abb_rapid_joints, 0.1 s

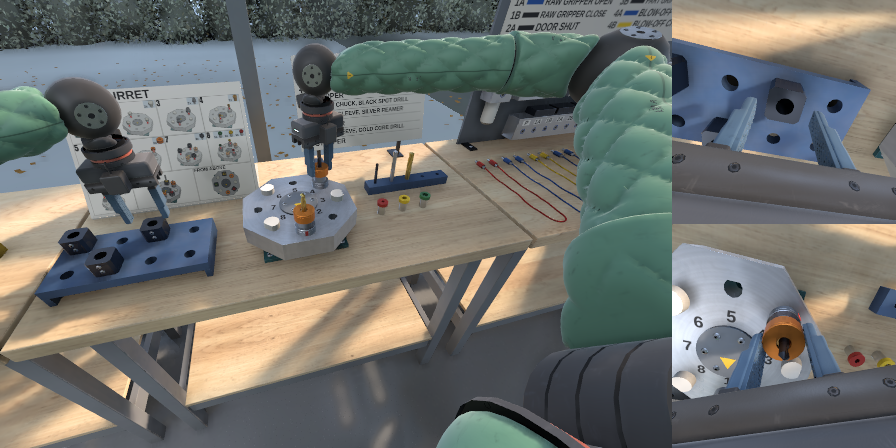R joints 111 54 -105 115 -78 87 -137, 691 -245 124, 0 0 -100, 28 -96 0, 41. L joints 98 44 -91 114 97 -92 61, 699 135 102, 0 0 -100, -16 -99 0, 58. Torso joints 489. Base. Camera 139 -36 456, 69 -31 -66, -41 -91 0
T_ROB_R: MoveAbsJ [111.3,53.7,-104.8,115.4,-78.0,86.9,-136.7], vmax, fine, tool0;
T_ROB_R: g_MoveTo 40.8;
T_ROB_L: MoveAbsJ [97.9,44.0,-90.9,113.6,96.8,-91.5,60.5], vmax, fine, tool0;
T_ROB_L: g_MoveTo 57.8;
Set_torso [488.7];
Set_base [0.0,0.0,0.0];

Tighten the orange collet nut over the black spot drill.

T_ROB_R: MoveAbsJ [112.5,53.5,-106.6,115.4,-77.5,85.8,-119.8], vmax, fine, tool0;
T_ROB_R: g_MoveTo 30.8;
T_ROB_L: MoveAbsJ [97.8,44.0,-91.0,113.6,96.6,-91.4,60.5], vmax, fine, tool0;
Set_torso [490.4];
Set_base [0.0,-0.1,0.0];
